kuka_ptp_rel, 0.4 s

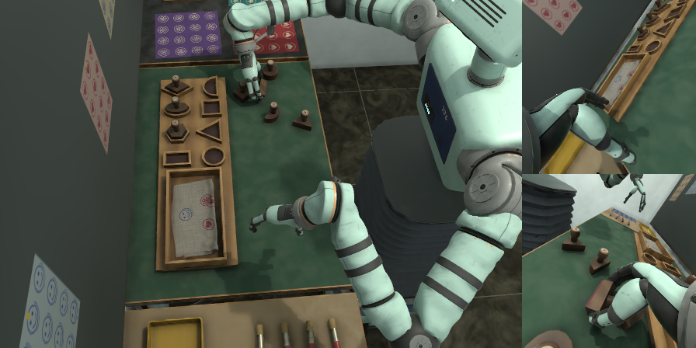R joints 42 61 -31 74 143 -107 -29, 463 -336 30, -34 6 -94, 20 98 -1, 53, tips 13 5 105, 18 70 105, 3 70 105. L joints 45 52 -28 129 79 -110 81, 473 173 137, 0 0 -100, -97 26 0, 81, tips 13 10 103, 18 -89 104, 3 -90 106. Torso joints 206. Base. Camera 581 623 1095, -7 -53 -85, -100 9 3

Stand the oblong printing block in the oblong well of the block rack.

R: PTP_REL {A1 -0.10, A2 3.58, A3 0.59, A4 5.22, A5 2.72, A6 0.00, A7 3.56}
R: GRIP(38.1)
L: PTP_REL {A1 -0.01, A2 -0.01, A3 0.01, A4 -0.05, A5 -0.01, A6 0.03, A7 -0.05}
